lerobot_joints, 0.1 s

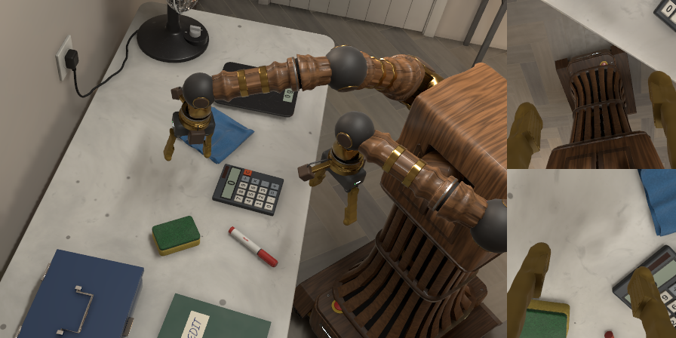R joints 127 -6 -37 61 29 -70 82, 587 -376 848, 5 -12 -99, -94 34 -9, 75. L joints 120 1 86 75 119 95 -106, 426 -62 919, 0 0 -100, 0 -100 0, 100. Torso joints 166. Camera 1096 444 1965, -42 -48 -77, -82 56 10
{"right_j1.pos": 127.0, "right_j2.pos": -6.2, "right_j3.pos": -37.4, "right_j4.pos": 60.9, "right_j5.pos": 29.4, "right_j6.pos": -70.1, "right_j7.pos": 82.3, "right_grip.pos": 75, "left_j1.pos": 120.2, "left_j2.pos": 0.9, "left_j3.pos": 86.2, "left_j4.pos": 74.5, "left_j5.pos": 119.0, "left_j6.pos": 94.9, "left_j7.pos": -106.1, "left_grip.pos": 100, "t1.pos": 166.3}

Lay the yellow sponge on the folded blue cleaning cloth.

{"right_j1.pos": 128.5, "right_j2.pos": -9.1, "right_j3.pos": -32.5, "right_j4.pos": 62.6, "right_j5.pos": 25.8, "right_j6.pos": -64.1, "right_j7.pos": 65.3, "right_grip.pos": 77, "left_j1.pos": 120.2, "left_j2.pos": 0.9, "left_j3.pos": 86.2, "left_j4.pos": 74.5, "left_j5.pos": 119.0, "left_j6.pos": 94.9, "left_j7.pos": -106.1, "left_grip.pos": 100, "t1.pos": 166.3}
